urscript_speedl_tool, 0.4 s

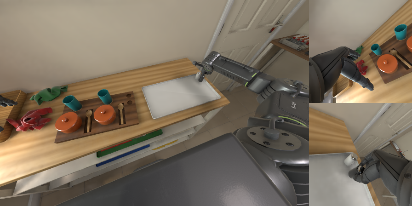R 332 481 560, 0 100 0, 55 -1 83, 15, tips 12 20 105, 13 57 105, 5 37 53, -8 35 48, -18 34 43. L -477 294 157, 0 100 0, 34 0 -94, 81, tips 13 10 103, 18 -89 104, 3 -90 105, -11 -90 102, -24 -88 86. Base. Head -20 55. Camera 1404, 0 82 57, 100 0 0

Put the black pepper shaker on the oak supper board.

speedl(in_tool([0.089, -0.149, -0.047, 0.01, -0.01, -0.07]), a=5) # right
rq_move(255) # right
set_thumb([0.000, 0.000, 0.000]) # right
set_index([0.000, 0.000, 0.000]) # right
set_middle([0.000, 0.000, 0.000]) # right
set_ring([-0.002, 0.002, -0.002]) # right
set_little([-0.001, 0.002, 0.000]) # right
speedl(in_tool([0.000, 0.000, 0.000, 0.00, 0.00, 0.00]), a=5) # left
rq_move(0) # left
set_thumb([0.000, 0.000, 0.000]) # left
set_index([0.000, 0.000, 0.000]) # left
set_middle([0.000, 0.000, 0.000]) # left
set_ring([0.000, 0.000, 0.000]) # left
set_little([0.000, 0.000, 0.000]) # left
set_base([0.000, 0.000, 0.000])
set_head([0.00, 0.00])
